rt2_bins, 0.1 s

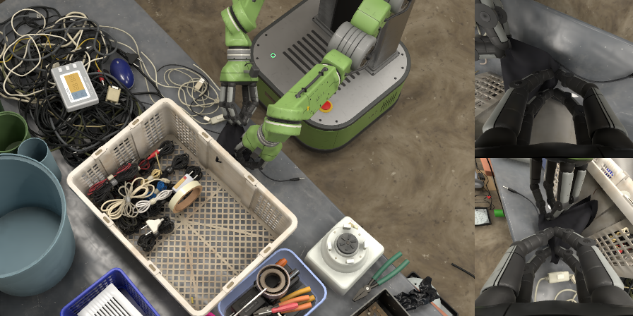R 550 155 67, 56 65 -52, 83 -37 42, 0, tips 18 -5 147, 18 5 148, -18 7 149, -18 -7 149. L 594 243 48, 17 -24 -95, -30 91 -29, 0, tips 18 8 148, 18 -7 148, -18 -5 149, -18 5 149. Camera 1145 805 1795, -28 -30 -91, -75 66 1

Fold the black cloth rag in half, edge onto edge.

0 128 128 128 128 128 128 255 128 128 128 128 128 128 128 128 128 128 128 128 128 128 128 128 128 128 254 128 128 128 128 128 128 128 128 128 128 128 128
